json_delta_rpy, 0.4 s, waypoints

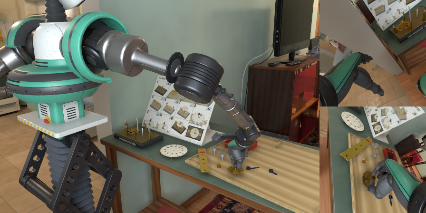R 400 -429 853, 5 -5 -100, 68 73 0, 3, tips 18 33 106, 19 58 108, 7 44 71, -10 40 63, -21 39 57. L 229 381 942, 0 1 -100, -100 0 0, 96, tips 15 12 123, 21 -106 124, 4 -106 125, -13 -107 122, -28 -104 102. Base. Camera -470 -890 1390, 69 66 -29, 68 -73 -5

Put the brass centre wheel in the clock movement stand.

{"right": {"position": {"x": 0.0, "y": 0.3, "z": 16.0}, "grip": 0.00, "thumb": {"thumb_x": 0.4, "thumb_y": 8.1, "thumb_z": -4.2}, "index": {"index_x": 1.6, "index_y": -11.0, "index_z": -6.0}, "middle": {"middle_x": 0.0, "middle_y": 0.1, "middle_z": -4.8}, "ring": {"ring_x": 0.1, "ring_y": -0.1, "ring_z": -4.7}, "little": {"little_x": 0.3, "little_y": 0.5, "little_z": -3.5}}, "left": {"position": {"x": -0.1, "y": 0.2, "z": 0.0}}}
